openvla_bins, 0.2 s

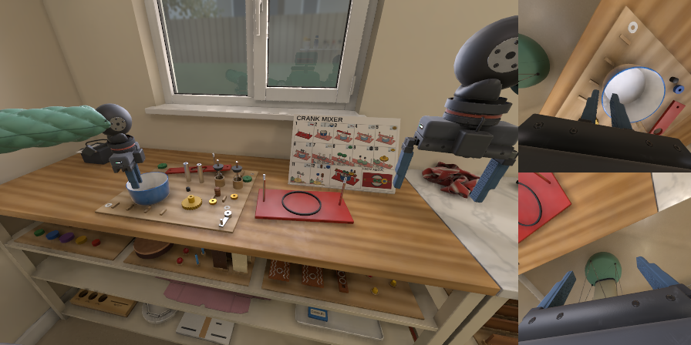R 324 27 374, 0 88 47, 93 17 -33, 110. L -403 32 674, -1 84 54, -20 -53 82, 21. Base. Camera 462, 0 -88 -47

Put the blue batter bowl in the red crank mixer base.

128 128 128 128 128 128 255 129 133 132 129 135 132 50 128 128 128
